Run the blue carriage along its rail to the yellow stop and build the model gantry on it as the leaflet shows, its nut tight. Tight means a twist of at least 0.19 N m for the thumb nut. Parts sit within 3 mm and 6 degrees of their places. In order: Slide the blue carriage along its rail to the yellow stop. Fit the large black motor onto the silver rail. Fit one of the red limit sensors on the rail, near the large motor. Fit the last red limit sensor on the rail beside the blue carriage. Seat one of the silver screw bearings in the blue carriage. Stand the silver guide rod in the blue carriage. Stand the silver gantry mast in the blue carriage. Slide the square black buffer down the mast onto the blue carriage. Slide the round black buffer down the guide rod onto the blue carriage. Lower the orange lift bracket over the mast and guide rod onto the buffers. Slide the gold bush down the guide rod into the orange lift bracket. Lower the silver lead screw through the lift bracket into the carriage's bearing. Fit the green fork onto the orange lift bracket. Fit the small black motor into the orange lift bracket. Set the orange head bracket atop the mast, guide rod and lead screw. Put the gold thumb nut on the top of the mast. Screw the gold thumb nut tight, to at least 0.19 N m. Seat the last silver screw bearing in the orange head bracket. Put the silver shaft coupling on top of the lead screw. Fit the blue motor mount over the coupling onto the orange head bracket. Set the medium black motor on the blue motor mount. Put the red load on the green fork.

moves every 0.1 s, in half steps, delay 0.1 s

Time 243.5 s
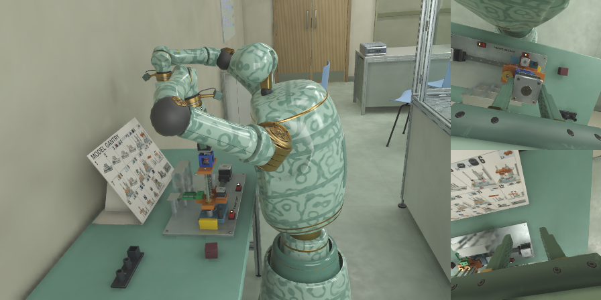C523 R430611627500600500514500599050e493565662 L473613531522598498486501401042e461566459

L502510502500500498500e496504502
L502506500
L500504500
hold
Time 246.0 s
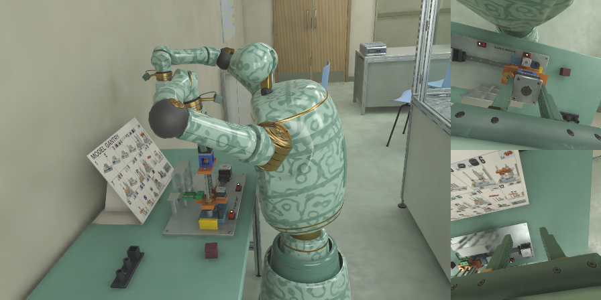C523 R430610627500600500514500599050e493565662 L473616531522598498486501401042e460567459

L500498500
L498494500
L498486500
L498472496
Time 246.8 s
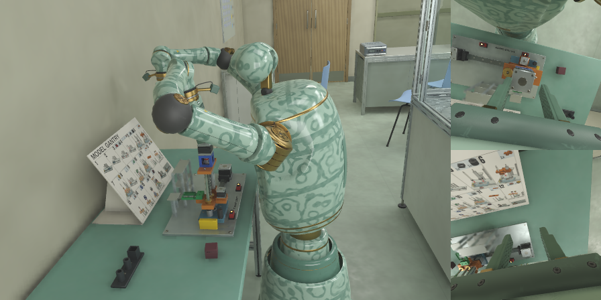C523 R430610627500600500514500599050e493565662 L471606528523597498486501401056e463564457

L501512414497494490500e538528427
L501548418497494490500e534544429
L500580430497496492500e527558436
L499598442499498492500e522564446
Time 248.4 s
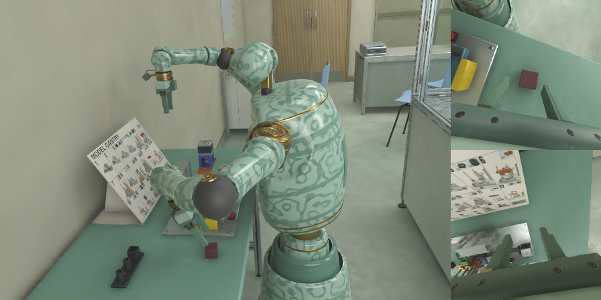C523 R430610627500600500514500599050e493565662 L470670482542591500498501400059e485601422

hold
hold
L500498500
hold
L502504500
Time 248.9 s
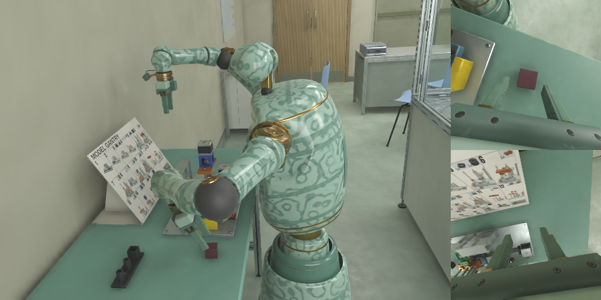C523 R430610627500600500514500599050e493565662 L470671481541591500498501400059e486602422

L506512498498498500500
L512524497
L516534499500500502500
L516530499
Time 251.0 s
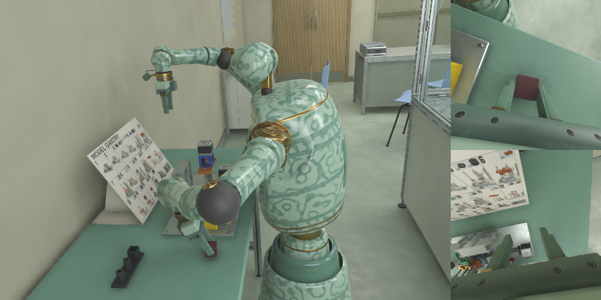C523 R430610627500600500514500599050e493565662 L473677481541591500499500400036e487604422

L471420533500502500500
L469410541500504500500
L474404546e455450534
L478404548500504498500
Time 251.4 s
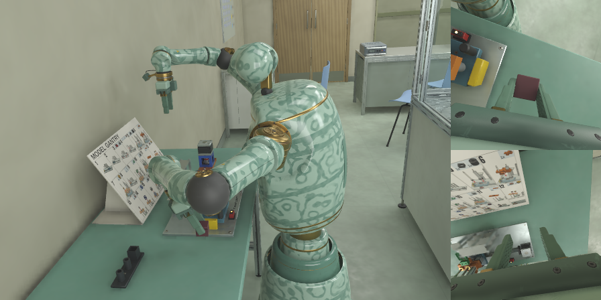C523 R430610627500600500514500599050e493565662 L468663486540592499497500400036e480598425

L480402550
L482402552500504500500
L482402552500504500500
L482402554500504498500
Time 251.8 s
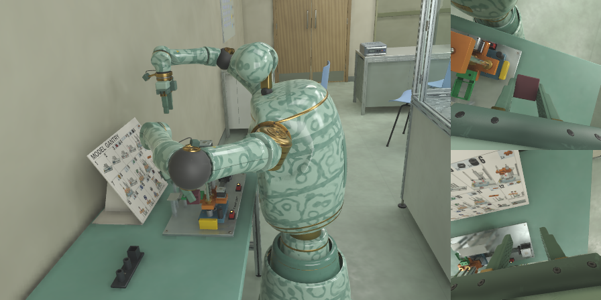C523 R430610627500600500514500599050e493565662 L462639499540592498494500400036e471587434

L482402554
L482404554500502500500
L482414554500504500500
L482430554
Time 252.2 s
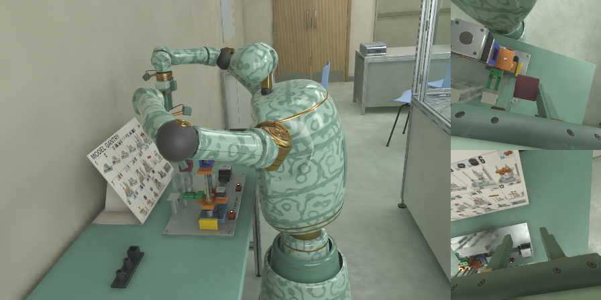C523 R430610627500600500514500599050e493565662 L458618511541591497492500400036e465575446

L484474549500504498500
L486524543e475502538
L485570537502502500500e470528527
L487596533502502502500
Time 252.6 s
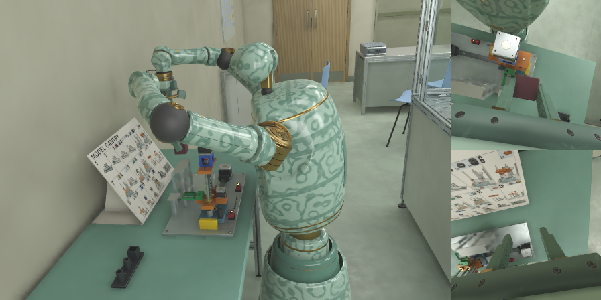C523 R430611627500600500514500599050e493565662 L455612522542591495488500401036e460569457

L491604533
L495602533500502502500
L502592528
L508578523502502500500
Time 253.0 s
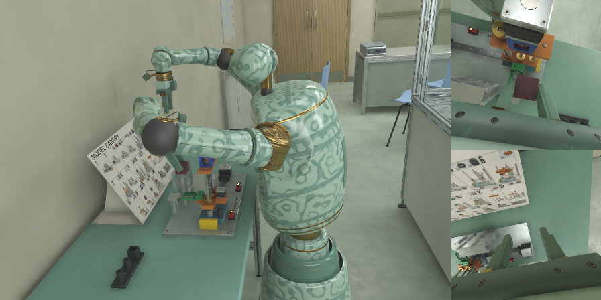C523 R430610627500600500514500599050e493566662 L452631528541591495487500401036e452580463

L507560517
L509542511
L506530505
L504520504
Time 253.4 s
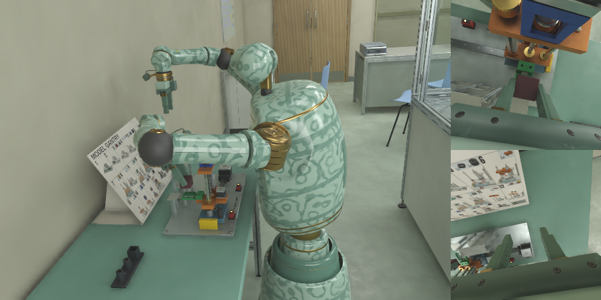C523 R430610627500600500514500599050e493566662 L454647533542591494486501401036e449588466

L502514502
L500510500
hold
L502502500
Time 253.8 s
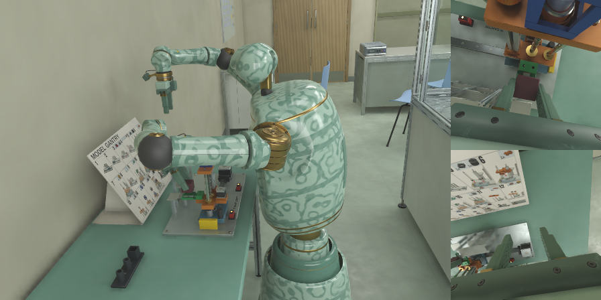C523 R430610627500600500514500599050e493566662 L454651534541591495486501401036e448590466

hold
hold
hold
L500504500500500502500
L500510500498498502500
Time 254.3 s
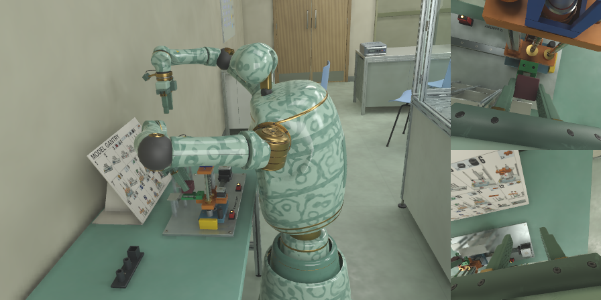C523 R430610627500600500514500599050e493566662 L454652534541591495486501401036e448591466

L500512500498498502500
L500512500
L502512500
L502510500
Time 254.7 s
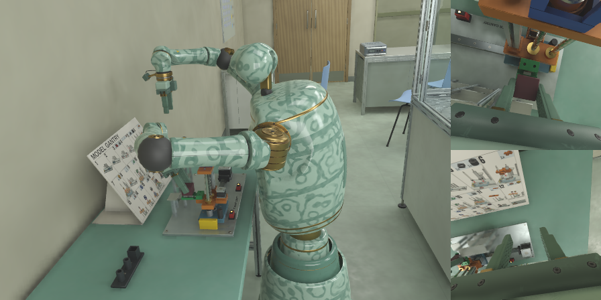C523 R430610627500600500514500599050e493566662 L454654534540591494487500401036e448592466

L502506500
L502504500
hold
hold
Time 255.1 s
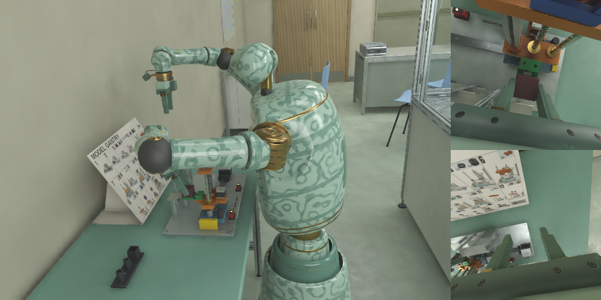C523 R430610627500600500514500599050e493566662 L454656534540591494487500401036e447593466

L500500498500500500510
L500500498500500500509
hold
hold
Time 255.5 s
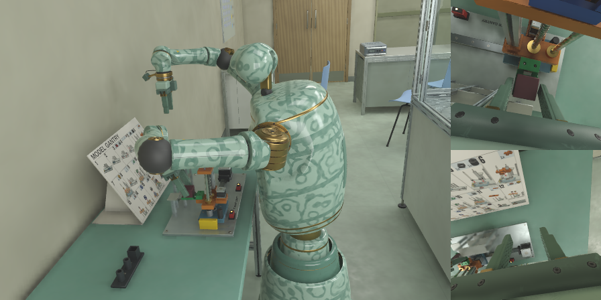C523 R430610627500600500514500599050e493566662 L454657534540591494487500401046e447593466

hold
L498490502
L494480500
L488466497500496502500
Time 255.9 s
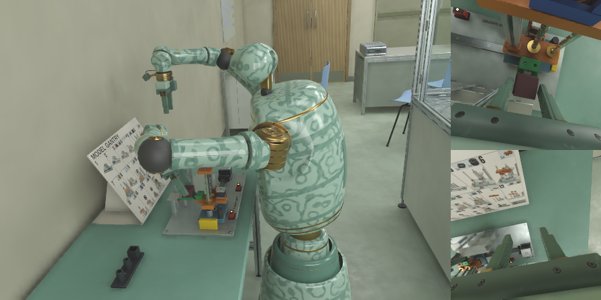C523 R430610627500600500514500599050e493566662 L454655534540591494487500401045e447592467

L479452492500490504500
L474442478500478506500
L469440460501464508500
L465442447499452510500
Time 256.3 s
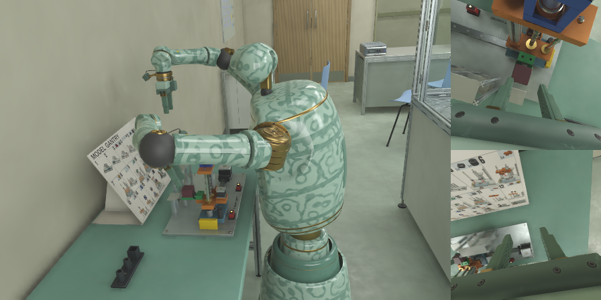C523 R430611627500600500514500599050e493566662 L448644530537593500499500400045e450587463

L463442439499446512500
L460444433497442514500
L458450433495442514500
L458452433493444513500
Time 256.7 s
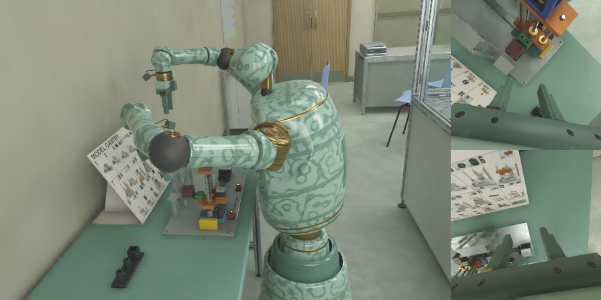C523 R430610627500600500514500599050e493566662 L441633518527596511536500407045e460583447

L458452431491442511500
L460456431491442509500e538478471
L460460431489442509500e532480477
L458460429487442509500
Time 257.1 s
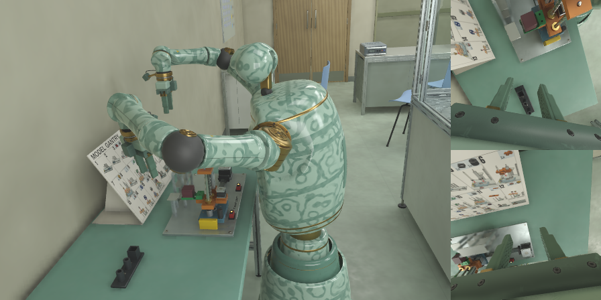C523 R430610627500600500514500599050e493565662 L430622501512598514576500435045e469580438

L458462429487444507500
L460464427486442505500
L462468429486444505500
L466476435486450503500
